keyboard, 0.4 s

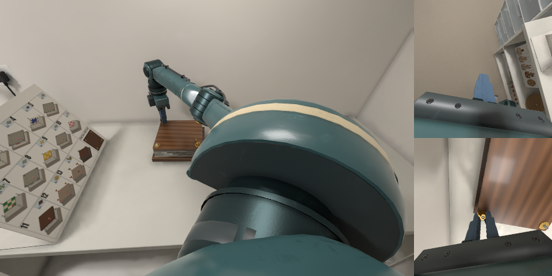R -186 440 650, 0 100 0, 43 0 -90, 12. L -468 319 -138, -33 93 17, 44 0 90, 0. Base. Head -64 40. Camera 521, 0 64 77, 100 0 0

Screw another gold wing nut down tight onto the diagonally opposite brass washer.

R> e1 z28
